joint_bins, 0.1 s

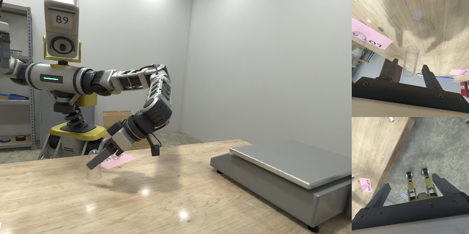R joints 116 0 -72 67 -72 115 -105, 401 45 280, 0 0 -100, 0 -100 0, 110. L joints -52 109 28 65 159 -81 75, 435 446 55, 14 -71 -69, 98 20 -1, 64. Torso joints 355. Camera 935 764 298, -96 -22 -19, -24 97 9

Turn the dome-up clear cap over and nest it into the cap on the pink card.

128 128 128 128 128 128 128 255 129 126 128 131 128 131 129 155 128
